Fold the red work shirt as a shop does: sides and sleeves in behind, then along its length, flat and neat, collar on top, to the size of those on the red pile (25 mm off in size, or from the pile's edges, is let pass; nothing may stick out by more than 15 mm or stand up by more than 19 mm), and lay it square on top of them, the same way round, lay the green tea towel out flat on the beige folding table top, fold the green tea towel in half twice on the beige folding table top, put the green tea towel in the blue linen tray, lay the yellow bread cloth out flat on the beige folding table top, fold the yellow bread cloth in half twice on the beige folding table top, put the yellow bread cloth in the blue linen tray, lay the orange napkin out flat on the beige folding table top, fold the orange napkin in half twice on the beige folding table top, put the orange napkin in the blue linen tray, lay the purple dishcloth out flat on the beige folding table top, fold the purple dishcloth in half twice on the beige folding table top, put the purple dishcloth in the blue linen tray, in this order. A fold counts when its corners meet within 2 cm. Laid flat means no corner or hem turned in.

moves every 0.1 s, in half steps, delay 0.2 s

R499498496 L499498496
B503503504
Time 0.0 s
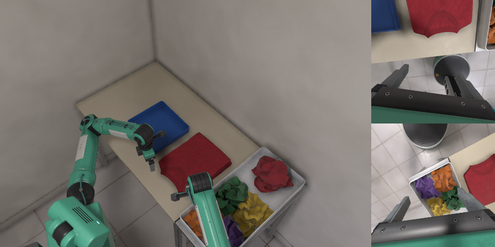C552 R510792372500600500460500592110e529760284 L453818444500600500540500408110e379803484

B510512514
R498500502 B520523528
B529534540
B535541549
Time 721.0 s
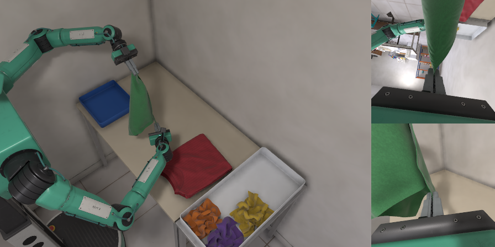C552 R458821503473523594596499528002e433803367 L441737510549553431582498557002e322725557

R507468479475492493500 L471504542524516513500
R507466481477492491500 L471506542524516513500
R505468481477494491500 L471508540524518515500
R505468481477494493500 L473508540522518513500
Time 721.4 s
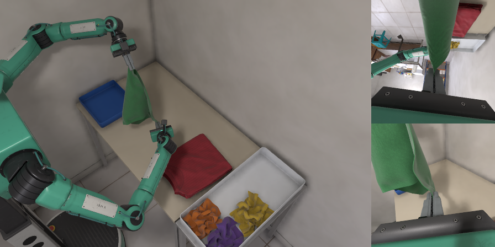C552 R460815499470541586594499533002e444793363 L435739519535568436588498547002e324719556

R504468481477494493500 L475510538522518511500
R502470486479492493500 L474512534521520509500
R502468488483494492500 L474512528519526504500
R501470490483494492500 L475516526516528500500
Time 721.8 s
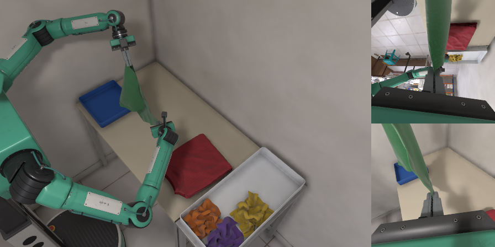C552 R462809495470556577593500536002e451785364 L430741528521580444594499534002e327715555

R499472492485494492500 L477518523516528500500
R497472494485494492500 L477518523516528500500
R497474494485494492500 L477516523516528498500e507492495
R497472494485494492500 L477516521514528498500
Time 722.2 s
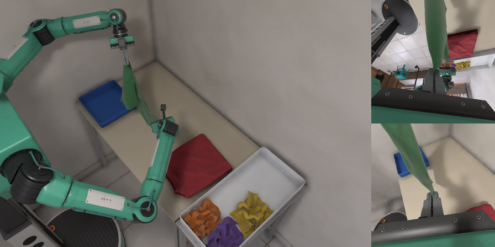C552 R462804493470566569592499540002e455780365 L426744533511586451598497517002e328714555

R497472494485496492500 L477516521514528498500
R499470494485496492500 L477518521516528500500
R497474492485494492500 L477520521516528500500
R497472492485494492500 L477518521516528498500
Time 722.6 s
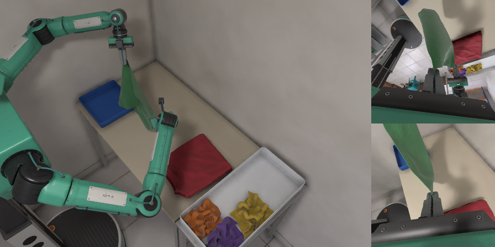C552 R462798493472574561590499543002e459774369 L422748538503591458600495497002e327713555

R497472494485496494500 L477516521514528498500
R497472494483496492500 L475516524514528500500
R497474494485494492500 L477518521514528500500
R499472492485496492500 L479518521516528498500
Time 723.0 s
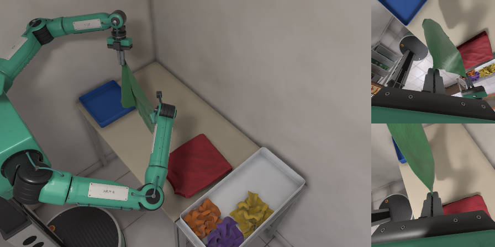C552 R462793491474582551589499546002e462768373 L417753543497595469597496476002e326713555

R499474492485496492500 L478518519516530498500
R497474494485494492500 L480516517514528498500
R495476495485494492500 L480518513512528496500
R495478495487494492500 L480520513507530495500
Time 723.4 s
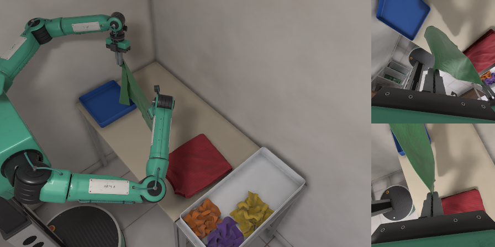C552 R462788490478589541587499549002e464762378 L413757548492598480590498456002e324713556

R495478497489494491500 L481520511505532495500
R496480499489492491500 L483518508503530495500
R496480499487492492500 L482518504503530495500
R495480497487494492500 L480518505503532494500e483506506
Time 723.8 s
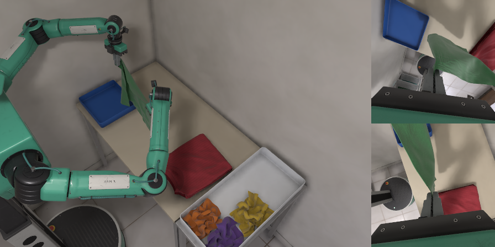C552 R462783490482593531585499553002e465756383 L409761551492599488578499438002e320715557

R494480497489494491500 L481518507505532493500
R494480497488492489500 L481518507505530493500
R494482497486492490500 L481520507505530495500
R495482497487492492500 L483518506503530495500
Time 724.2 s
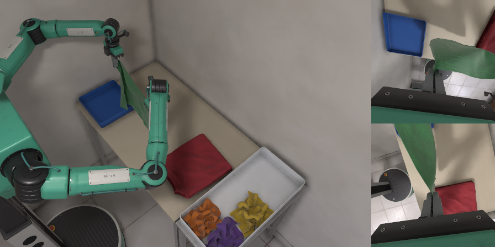C552 R461780490486597521582499557002e465751388 L406765553494600493562498422002e316716559

R495482497489492491500 L483518506503532495500
R495482497489494491500 L483518506505530493500
R494482497489494491500 L484514502505528493500
R494484497491494493500 L484512502503524495500
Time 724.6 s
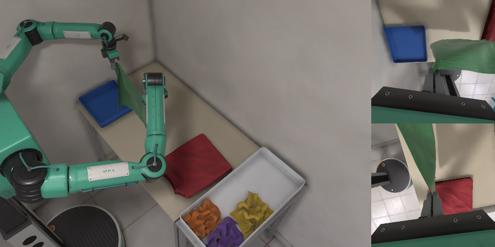C552 R460776490492599512579499561002e465746393 L402770555496600497544499410002e311718560

R497488496493496495500e502476512 L490508501502516498500
R499494496 L494506501502510500500e500502500
hold
R499496496
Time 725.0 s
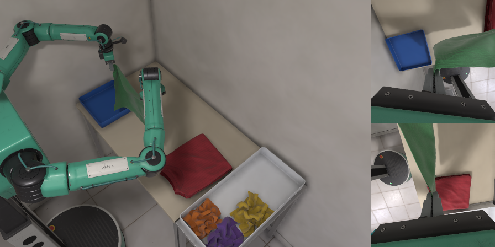C552 R459774490497600505577499564002e465742396 L400773556500600500528500404002e307720561

hold
hold
hold
hold
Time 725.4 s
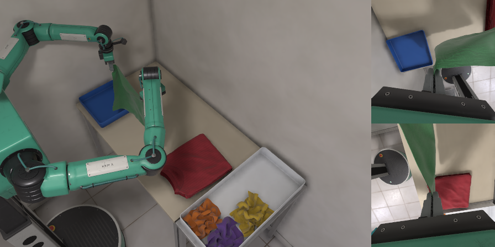C552 R460773489497600504577500564002e465740396 L400774556499600500526500403002e306720561

hold
L501496496
hold
hold
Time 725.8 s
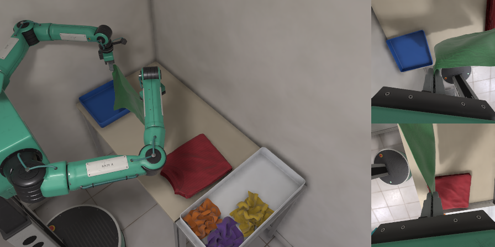C552 R460773490497600504577500564002e465740396 L400774557499600500526500404002e306720561

L497498496
hold
hold
hold
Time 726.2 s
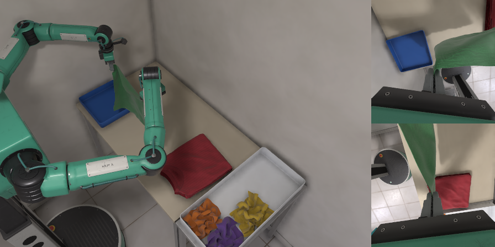C552 R460773490497600504577500564002e465740396 L400773556499600500526500404002e307720561

hold
hold
hold
hold
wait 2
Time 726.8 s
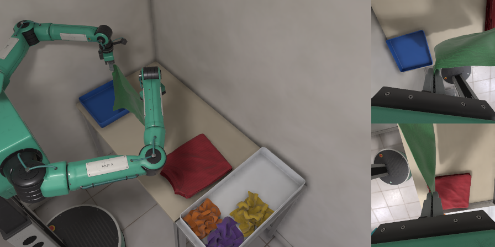C552 R460773490497600504577500564002e465740396 L400773556499600500526500404002e307720561

hold
R497498496 L497498496
R495498497 L495498497 B501499500
R491498495 L491498495 B503498500
R489498493 L489498495 B505498500
R487500494 L487498494 B506497500
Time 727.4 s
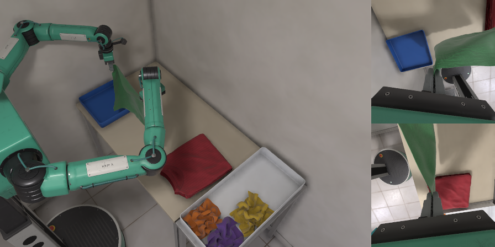C552 R459773489497600504577500564002e465740396 L399773556499600500526500404002e306720561

R483500494 L485498494 B508496500
R479498493 L481498493 B509495501
R478498489 L479496491 B510495501
R474498489 L474496489 B511494500
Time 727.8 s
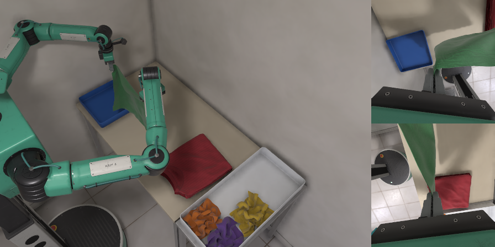C552 R459773490497600504577500564002e468740396 L400773556499600500526500403002e307720562

R472498490 L472496490 B512494500
R470498490 L470498490 B513493500
R470498490 L470498490 B514493500
R468498490 L468498490500502500500 B515492501
